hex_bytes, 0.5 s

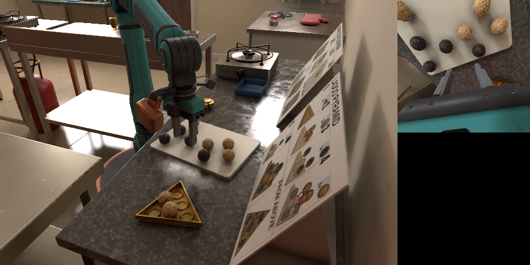R -46 443 694, 0 100 -1, 74 0 -67, 51. Camera 528, -1 53 85, 100 2 0

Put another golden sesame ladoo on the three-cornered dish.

BE24EB834810809BAB8A6
